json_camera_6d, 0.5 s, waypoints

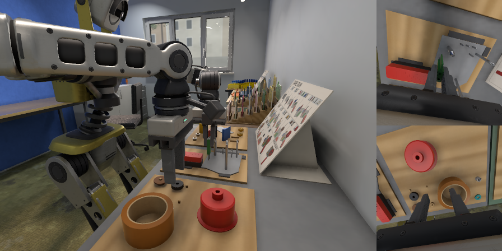R -27 90 385, 2 95 30, -29 29 -91, 44. L 72 59 658, 2 95 30, 96 7 -28, 11. Base. Camera 323, -2 -95 -30
{"right": {"position": [-0.027, 0.090, 0.385], "rotation": [0.956, 0.065, -0.285, -0.292, 0.290, -0.912], "gripper": 0.044}, "left": {"position": [0.072, 0.059, 0.658], "rotation": [0.290, -0.292, 0.911, 0.957, 0.065, -0.283], "gripper": 0.011}, "base": [0.000, 0.000, 0.000]}

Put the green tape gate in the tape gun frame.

{"right": {"position": [-0.027, 0.090, 0.385], "rotation": [0.956, 0.065, -0.285, -0.292, 0.289, -0.912], "gripper": 0.044}, "left": {"position": [0.072, 0.066, 0.659], "rotation": [0.288, -0.291, 0.913, 0.957, 0.063, -0.282], "gripper": 0.000}, "base": [0.000, 0.000, 0.000]}
